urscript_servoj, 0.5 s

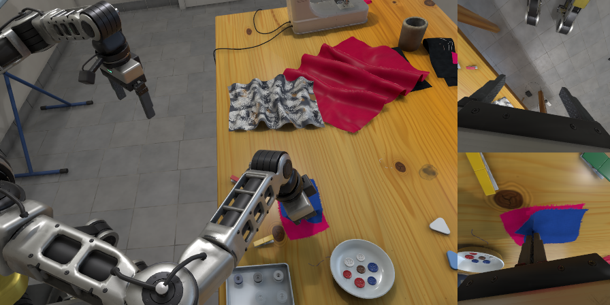R joints 61 73 -69 88 -115 68 -130, 496 -490 23, 32 -20 -93, 52 85 0, 3. L joints 95 3 -76 85 94 -105 83, 400 -53 192, 0 0 -100, 0 100 0, 110. Torso joints 303. Camera 134 -697 693, 43 52 -74, 68 -72 -12
servoj([1.0722, 1.2670, -1.2038, 1.5362, -2.0054, 1.1926, -2.2719]) # right
rq_move(248) # right
servoj([1.6516, 0.0586, -1.3217, 1.4905, 1.6334, -1.8296, 1.4513]) # left
rq_move(0) # left
set_torso([0.303])

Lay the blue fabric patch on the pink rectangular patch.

servoj([1.0635, 1.2880, -1.2028, 1.5422, -1.9956, 1.1801, -2.2833]) # right
rq_move(200) # right
